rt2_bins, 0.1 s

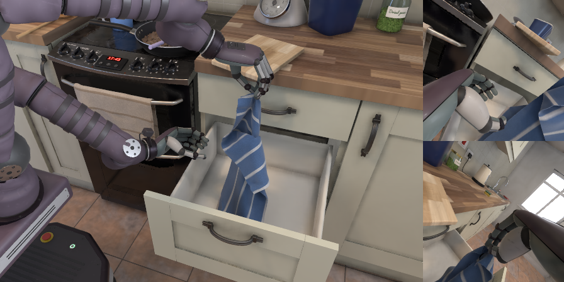R 414 -673 958, 11 -33 -94, 32 -88 35, 0, tips 14 42 138, 21 44 141, 4 47 141, -13 43 136, -28 45 121. L 411 -531 731, 25 -91 -33, -96 -26 -1, 50, tips 15 -10 140, 21 -74 140, 4 -74 141, -12 -75 136, -27 -78 121. Camera -300 -817 1391, 72 26 -64, 34 -94 0

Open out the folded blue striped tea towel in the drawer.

0 126 128 142 121 125 129 255 128 128 128 128 128 128 128 128 128 128 128 128 128 128 128 128 128 128 128 128 128 144 128 128 128 128 128 128 128 128 128 128 128 128 128 128 128
